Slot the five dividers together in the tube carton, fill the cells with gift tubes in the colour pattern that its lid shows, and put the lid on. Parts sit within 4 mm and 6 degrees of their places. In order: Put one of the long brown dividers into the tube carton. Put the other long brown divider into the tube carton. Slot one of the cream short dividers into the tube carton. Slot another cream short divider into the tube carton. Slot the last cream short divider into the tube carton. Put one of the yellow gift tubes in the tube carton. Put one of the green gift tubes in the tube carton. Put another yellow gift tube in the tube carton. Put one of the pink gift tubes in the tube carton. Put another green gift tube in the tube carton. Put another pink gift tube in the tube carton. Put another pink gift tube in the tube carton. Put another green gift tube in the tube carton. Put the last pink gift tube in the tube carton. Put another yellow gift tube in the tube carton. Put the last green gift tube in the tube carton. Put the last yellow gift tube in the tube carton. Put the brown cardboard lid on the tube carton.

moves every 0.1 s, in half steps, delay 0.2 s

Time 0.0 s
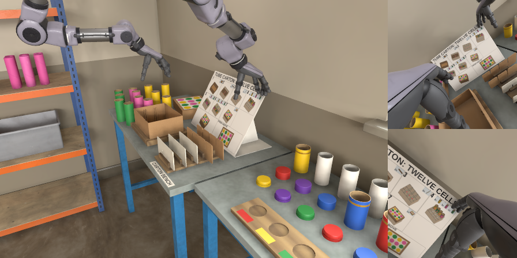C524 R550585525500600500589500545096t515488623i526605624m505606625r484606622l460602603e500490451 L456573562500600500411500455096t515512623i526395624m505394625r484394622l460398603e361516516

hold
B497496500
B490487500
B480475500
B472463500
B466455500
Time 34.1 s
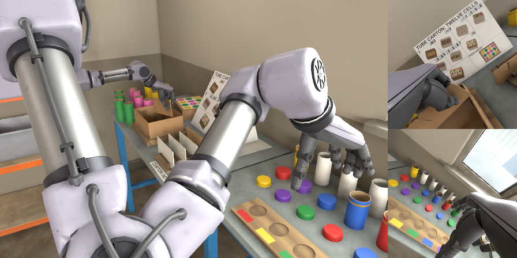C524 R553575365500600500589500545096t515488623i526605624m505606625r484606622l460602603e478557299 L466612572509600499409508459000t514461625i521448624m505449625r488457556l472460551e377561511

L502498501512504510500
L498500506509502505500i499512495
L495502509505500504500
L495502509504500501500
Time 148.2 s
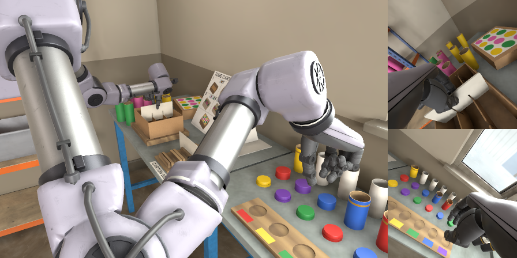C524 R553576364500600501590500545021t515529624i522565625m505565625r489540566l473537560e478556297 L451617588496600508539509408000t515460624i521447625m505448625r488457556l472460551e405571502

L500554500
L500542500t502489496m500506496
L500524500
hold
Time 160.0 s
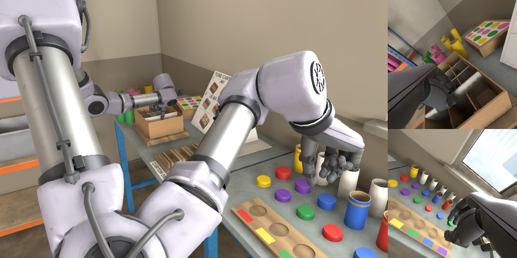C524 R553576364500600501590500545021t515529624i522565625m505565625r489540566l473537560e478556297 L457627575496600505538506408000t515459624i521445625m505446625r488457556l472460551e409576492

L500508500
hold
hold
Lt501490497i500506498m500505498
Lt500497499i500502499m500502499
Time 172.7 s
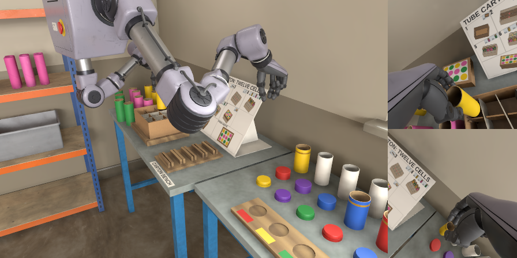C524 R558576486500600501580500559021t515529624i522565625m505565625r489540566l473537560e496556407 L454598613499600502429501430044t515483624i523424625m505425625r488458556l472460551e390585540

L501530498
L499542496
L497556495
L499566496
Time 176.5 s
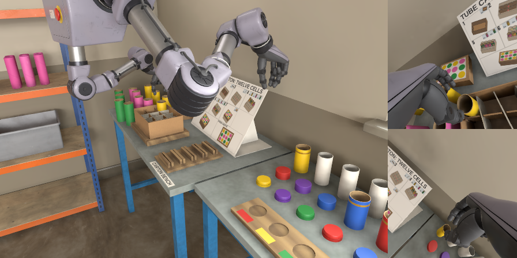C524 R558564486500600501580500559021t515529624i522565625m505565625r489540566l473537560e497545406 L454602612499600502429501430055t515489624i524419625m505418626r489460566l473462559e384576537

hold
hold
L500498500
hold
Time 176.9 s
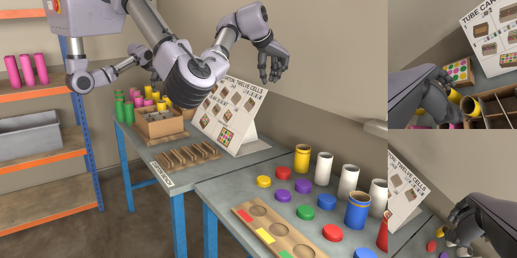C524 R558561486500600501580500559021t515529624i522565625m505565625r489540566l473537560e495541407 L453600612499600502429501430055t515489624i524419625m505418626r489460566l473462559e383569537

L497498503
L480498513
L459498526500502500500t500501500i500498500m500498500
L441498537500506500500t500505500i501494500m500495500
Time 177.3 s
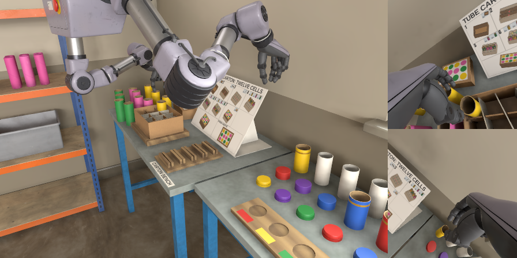C524 R558561486500600501580499559021t515529624i522565625m505565625r489540566l473537560e495541407 L453599613499600502429501430055t515489624i524419625m505418626r489460566l473462559e383570537

L438498542500514500500
L448498537500530500500
L458498529500546500500i500499500
L461500526498554499500
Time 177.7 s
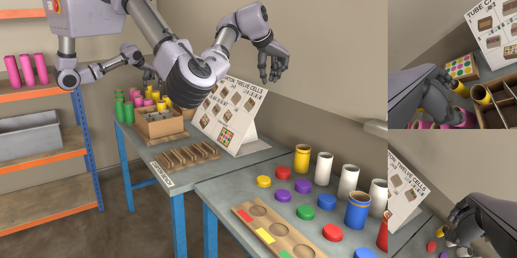C524 R558561486500600501580500559021t515529624i522565625m505565625r489540566l473537560e495541407 L442599620499600502424501435064t514493624i524413625m505414626r489460566l473462559e365567550

L459500526498554499500
L457500527498554499500
L456500529498550499500
L456500531498546499500
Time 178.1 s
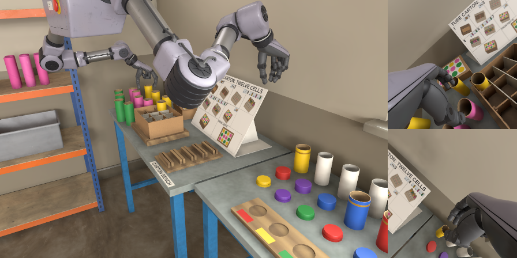C524 R558561486500600501580500559021t515529624i522565625m505565625r489540566l473537560e495541407 L434599625499600502406500467065t514494624i524413625m505413626r489460566l473462559e342552574

L456500531498542499500
L458500529500538500500
L461500526500532500500
L464500525498530499500
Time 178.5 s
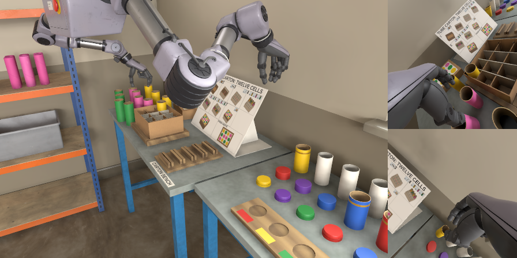C524 R558561486500600501580500559021t515529624i522565625m505565625r489540566l473537560e495541407 L425599631500600501400500498065t514494624i524413625m505413625r489460566l473462559e332527596

L466500523498528499500
L468500524500528500500
L469502520499528502500
L467502521498532501500
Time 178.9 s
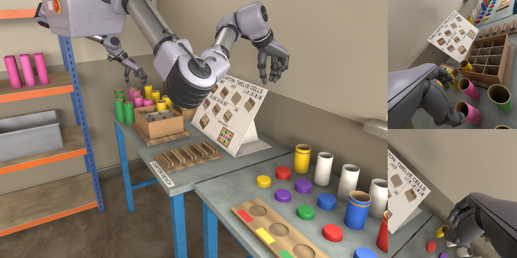C524 R558561486500600501580500559021t515529624i522565625m505565625r489540566l473537560e495541407 L417599636500600501402500519065t514494624i524413625m505413625r489460566l473462559e333509608

L464502523498538499500
L462502524500542500500
L462504524499548502500
L464506525498550501500
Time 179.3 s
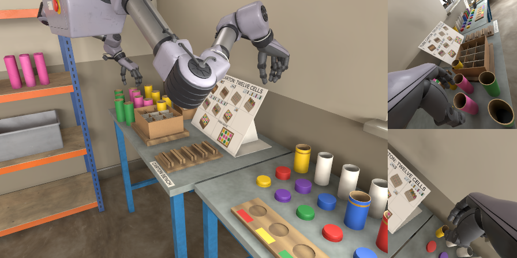C524 R558561486500600501580499559021t515529624i522565625m505565625r489540566l473537560e495541407 L410600641501600501409500542065t514494624i524413625m505413625r489460566l473462559e335508611

L464508525498552501500
L459512527499546502500
L449520533501540502500
L441538539501524502500
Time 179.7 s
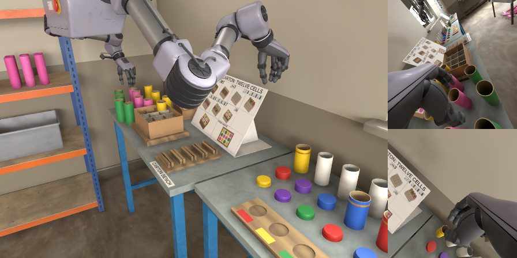C524 R558561486500600501580499559021t515529624i522565625m505565625r489540566l473537560e495541407 L403601646501600500429501571065t514494624i524413625m505413626r489460566l473462559e339519609

L438552540
L454556528
L475548515
L492530506501500502500
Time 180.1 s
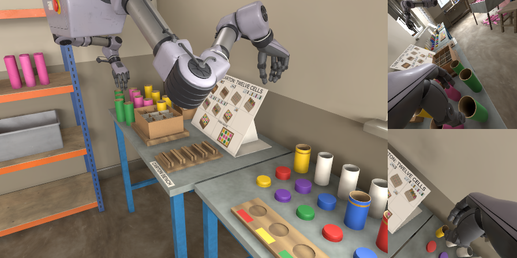C524 R558561486500600501580499559021t515529624i522565625m505565625r489540566l473537560e495541407 L391609653501600500440501580065t514494624i524413625m505413626r489460566l473462559e347529608

hold
hold
hold
L500514500
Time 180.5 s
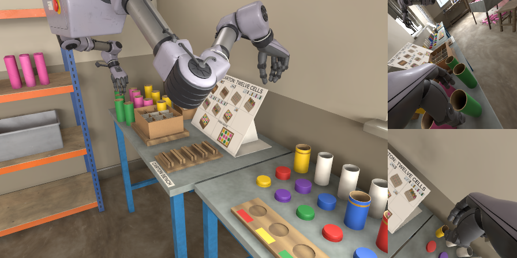C524 R558561486500600501580499559021t515529624i522565625m505565625r489540566l473537560e495541407 L389614654500600500440500580065t514494624i524413625m505413626r489460566l473462559e352534607

L500526500t501498500i500502500m500502500
L501532498t501494500i499505500m500505500
L500526500t500491500i499509500m500509500
L500518500t500489500i499510500m500510500
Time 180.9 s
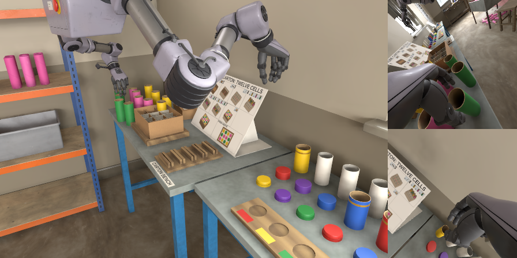C524 R558561486500600501580500559021t515529624i522565625m505565625r489540566l473537560e495541407 L389617654500600500440500580064t515493624i524414625m505414626r489460566l473462559e354536607

L500510500t500489500i499511500m500511500
Lt500491500i500505500m500506500
Lt500499500i500501500m500501499
Lt501495499i500502499m500502498r500500499l500500499
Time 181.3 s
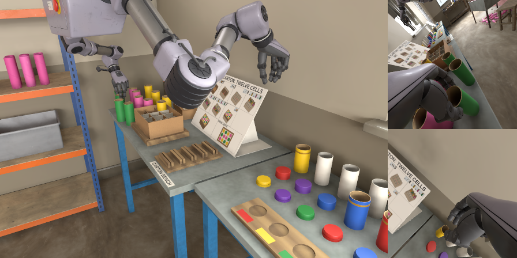C524 R558561486500600501580499559021t515529624i522565625m505565625r489540566l473537560e495541407 L389620654500600500440500580045t515484625i523424626m505424626r489460566l473462559e357538607

Lt501490498i500505499m500505498r500500497l500500497
hold
Lt501489498i500506499m500507499r500500497
Lr500500497l500500498
Ll500500498
Lm500506499r500500497l500500498
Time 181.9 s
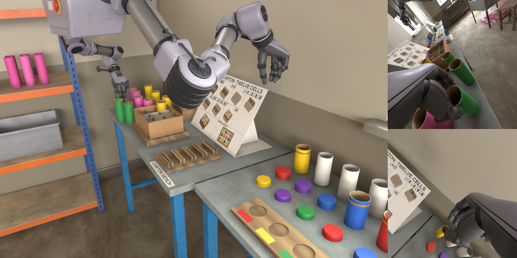C524 R558561486500600501580500559021t515529624i522565625m505565625r489540566l473537560e495541407 L389620654500600500440500580044t515483624i523424625m505424625r489460562l473462556e357538606

Ll500499498
L500496500r500499497l500499498
L500476500
L502448501t500488499r500499498l500499498
L506418500
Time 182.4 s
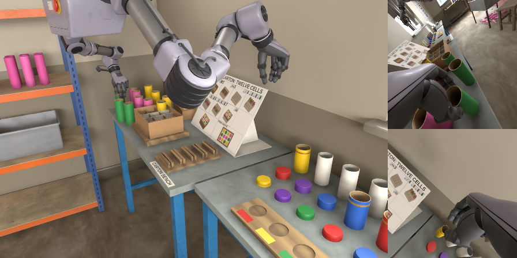C524 R558561486500600501580499559021t515529624i522565625m505565625r489540566l473537560e495541407 L389620654500600500440500580044t515483624i523424625m505425625r488459558l473462553e357538606

L516400496
L533392489r500499499l500499499
L547398481498498499500
L569412470500490500500
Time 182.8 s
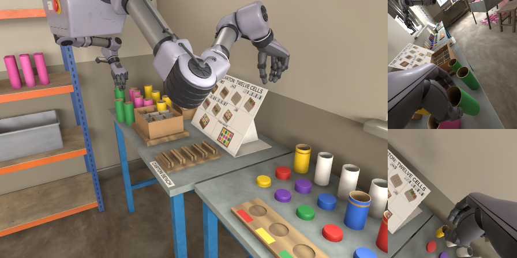C524 R558561486500600501580499559021t515529624i522565625m505565625r489540566l473537560e495541407 L391605654500600501440499580044t514483624i523424625m505424625r488458557l472461552e346527609

L585430465504482499500
L598452458506476500500
L603472455506476500500
L610486451506478500500
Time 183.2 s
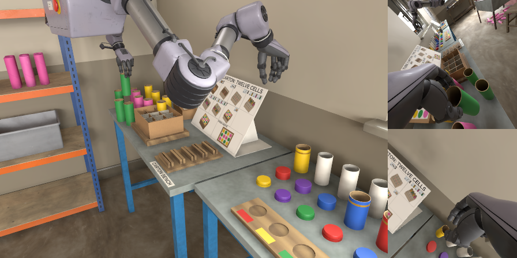C524 R558561486500600501580500559021t515529624i522565625m505565625r489540566l473537560e495541407 L404587649499600503435497576044t514483624i523424625m505424625r488457556l472460551e340509614

L611494447507478498500
L603500439507478498500
L594500430506480500500
L587500417506480500500t502488499
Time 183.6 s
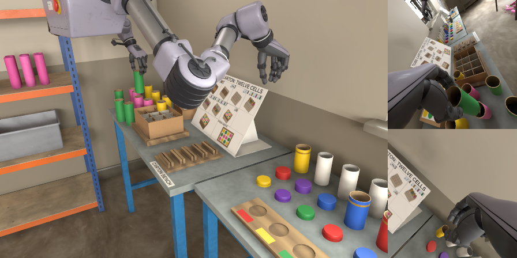C524 R558561486500600501580500559021t515529624i522565625m505565625r489540566l473537560e495541407 L425584639497600507424493565044t514483624i523424625m505424625r488457556l472460551e343522610

L578500410506480500500
L566500409508480500500
L557500413508480502500
L551502419506480502500
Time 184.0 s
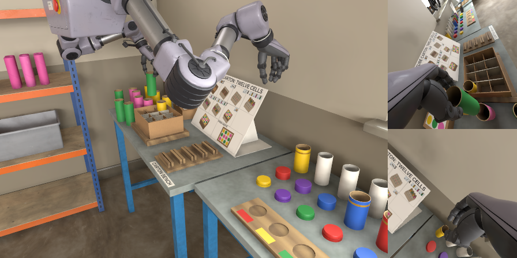C524 R558561486500600501580500559021t515529624i522565625m505565625r489540566l473537560e495541407 L443584623496599511416491553044t515483625i523424625m505424625r488457556l472460551e356548596

L545504432506482502500
R499500502 L542504435506486502500
L542506435504490501500
L533510443
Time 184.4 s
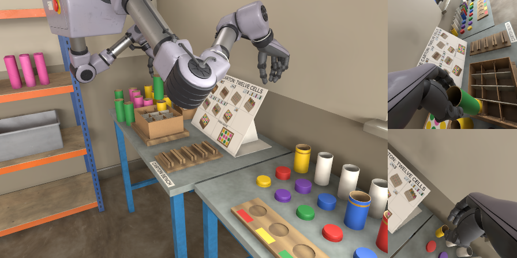C524 R558561486500600501580500559021t515529624i522565625m505565625r489540566l473537560e495541407 L454584607494599514409488540044t515483625i523424625m505425625r488457556l472460551e378567569

L524512459
L513510479
hold
hold
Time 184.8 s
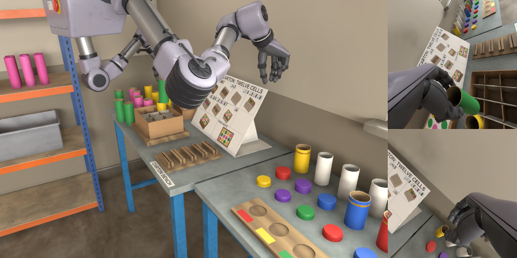C524 R558561486500600501580499559021t515529624i522565625m505565625r489540566l473537560e495541407 L461585596493599515407488535044t515483625i523424625m505425625r488457556l472460551e397570546

hold
L500508500506500502500
L501520498510500503500
L500534500
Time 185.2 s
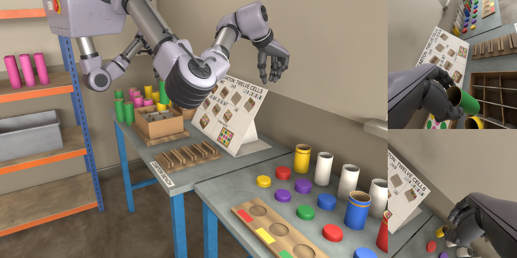C524 R558561486500600501580499559021t515529624i522565625m505565625r489540566l473537560e495541407 L461586595492599515407487535044t515483625i523424625m505425625r488457556l472460551e398570544

L498542506
L497542510
L502538507
L506532502
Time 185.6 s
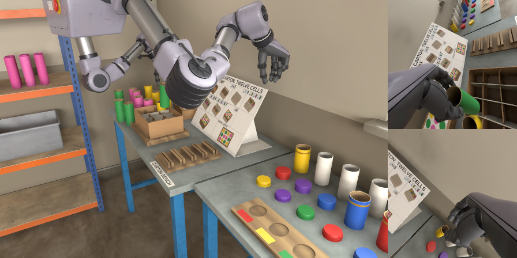C524 R558561486500600501580500559021t515529624i522565625m505565625r489540566l473537560e495541407 L461592595491598519408485535044t515483625i523424625m505425625r488457556l472460551e398570540

L509526498
L506522495498500499500
L503522497497500497500
L493530510490500493500t500488498
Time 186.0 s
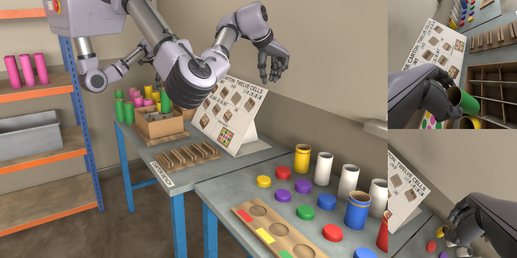C524 R558561486500600501580499559021t515529624i522565625m505565625r489540566l473537560e495541407 L462599596491598519408485535044t515483625i523424625m505425625r488457556l472460551e396570540

L484540525482500491500
L479552529480500490500
L485562523482500491500
L493564508
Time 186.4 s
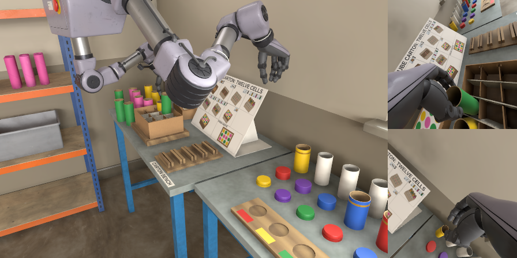C524 R558561486500600501580500559021t515529624i522565625m505565625r489540566l473537560e495541407 L461605598495599512407490536044t515483625i523424625m505424625r488457556l472460551e388570547

L497554503
L500532500
hold
L500502500
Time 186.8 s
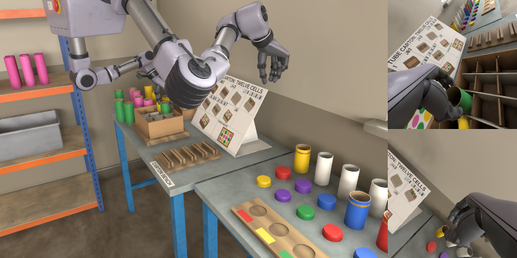C524 R558561486500600501580500559021t515529624i522565625m505565625r489540566l473537560e495541407 L459617600498600504407497536044t514483625i523424625m505424625r488457556l472460551e381570554

hold
hold
hold
Lt501494499i500503500m500503499
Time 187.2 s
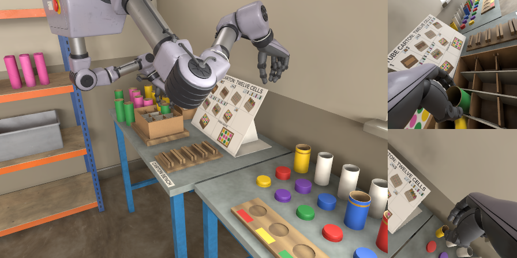C524 R558561486500600501580499559021t515529624i522565625m505565625r489540566l473537560e495541407 L459619600499600505407497536044t514483625i523424625m505424625r488457556l472460551e381570554

Lt501500500i500501500m500501500
Lt500501500i500499500m500499500
hold
Lt499500500i500499500m500499500
Lt500501500i500498500m500498500
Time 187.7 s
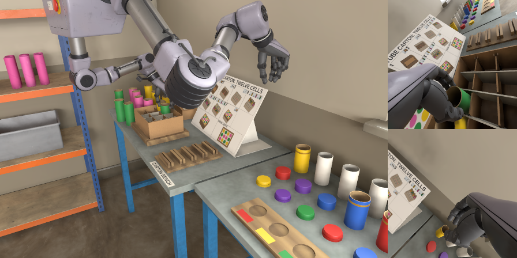C524 R558561486500600501580499559021t515529624i522565625m505565625r489540566l473537560e495541407 L459619600499600505407497536047t515485625i523423625m505423626r488457556l472460551e381570554

Lt500505500i500495500m500494500
Lm500495500r500502505l500501504
Lt500502500r500501505l501503505
Lr500500506l501502506
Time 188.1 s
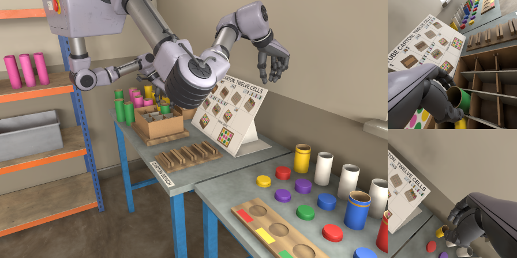C524 R558561486500600501580499559021t515529624i522565625m505565625r489540566l473537560e495541407 L459619600499600505407497536053t514488625i524420625m505419626r488458556l472460551e381570554

L500490500t501499500r500501506l500501504
L500470500l500500503
L496460513r500501503l500500502
L488468534498500499500
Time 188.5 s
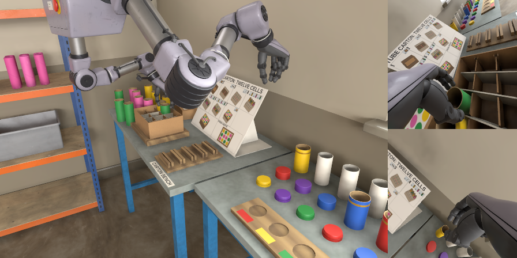C524 R558561486500600501580500559021t515529624i522565625m505565625r489540566l473537560e495541407 L459617600499600505407497536056t515489625i524418625m505418626r489459564l473462558e381570554

L482478555498490499500t500504500i500496501m500497500l500500501
L476488568498472499500t500505500i500495501m500495500
L473496578499458498500i500496500
L467500592501454498500
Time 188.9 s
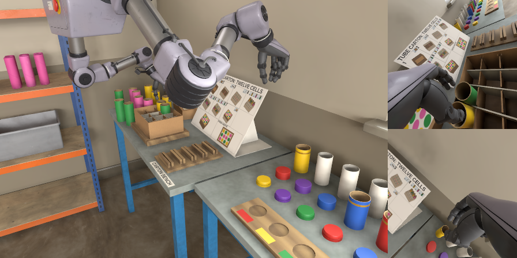C524 R558561486500600501580499559021t515529624i522565625m505565625r489540566l473537560e495541407 L457611608499600504405498532059t515490625i524415626m505416626r489460566l473462559e377568562

L463498606501456498500
L460500613500456500500
L460500609501456498500
L462500608501456498500
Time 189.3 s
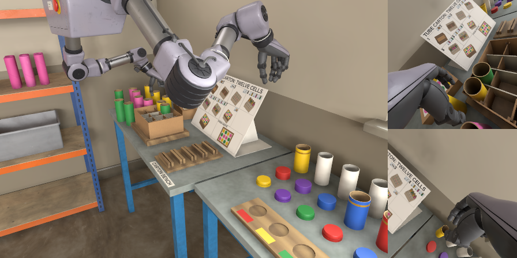C524 R558561486500600501580499559021t515529624i522565625m505565625r489540566l473537560e495541407 L450611627499600502400499501065t515493625i524413625m505413626r489460566l473462560e367563574

L459500611501456498500
L460500613500456500500
L462500610500458500500
L463500610501458498500
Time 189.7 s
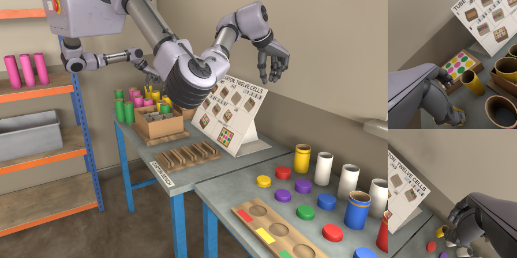C524 R558561486500600501580499559021t515529624i522565625m505565625r489540566l473537560e495541407 L442611650499600501405499470065t515493625i524413625m505413626r489460566l473462560e362557586

L462502610502456499500
L460502607502456501500
L464502602500452500500
L470502589500448500500
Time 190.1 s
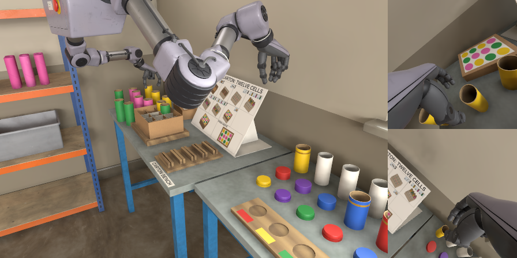C524 R558561486500600501580499559021t515529624i522565625m505565625r489540566l473537560e495541407 L434611672500600500418500443065t515493625i524413625m505413626r489460566l473462560e364552594

L472506581500452500500
L472508581502466501500
L474510576502482501500
L482512555
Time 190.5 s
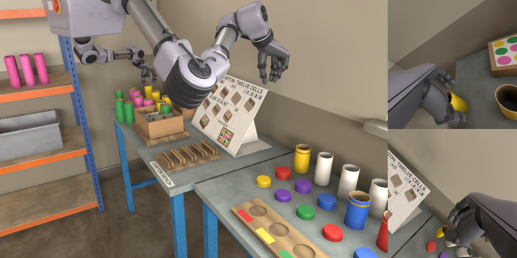C524 R558561486500600501580499559021t515529624i522565625m505565625r489540566l473537560e495541407 L427611690501600499441499419065t515493625i524413625m505413626r489460566l473462560e373550600

L492512527
hold
hold
hold
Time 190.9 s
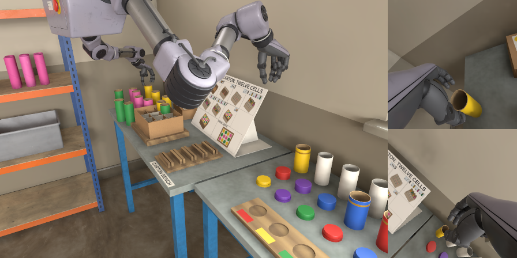C524 R558561486500600501580499559021t515529624i522565625m505565625r489540566l473537560e495541407 L424613700501600499445500416065t515493625i524413625m505413626r489460566l473462560e382546607

L500502500
hold
L500508500
L501520498500498500500
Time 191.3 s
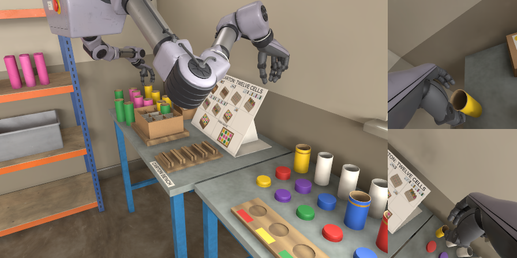C524 R558561486500600501580499559021t515529624i522565625m505565625r489540566l473537560e495541407 L424614700500600500445500417065t515493625i524413625m505413626r489460566l473462560e382546607

L501528498t500497500i500504500m500504500
L501530498t500494500i499507500m500507500
L499522502t500490500i499510500m500510500
L499514502t500489500i499510500m500511500
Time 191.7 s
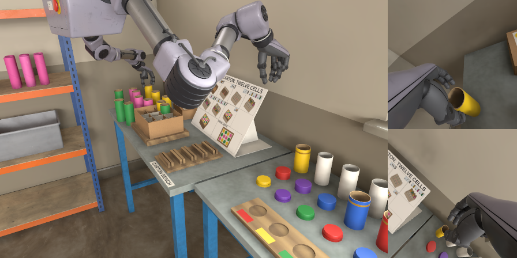C524 R558561486500600501580500559021t515529624i522565625m505565625r489540566l473537560e495541407 L424618700500600500446500416062t515492625i524415625m505415626r489460566l473462560e384547607

L500506500t500490500i499510500m500511500
Lt500502500i500501500m500505500
Lt500498499i500501499m500501499
Lt501492498i500502499m500502498r500500498l500500498
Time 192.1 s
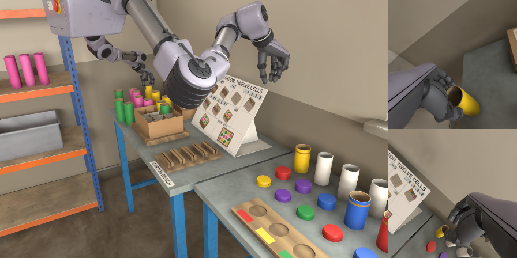C524 R558561486500600501580499559021t515529624i522565625m505565625r489540566l473537560e495541407 L424620700500600500446500416045t515485625i523424626m505426626r489460566l473462560e387546607

Lt501486498i500504499m500503498r500500497
Li500505500m500504499l500500497
Li499507500m500506499r500500497
Lr500500497l500500498
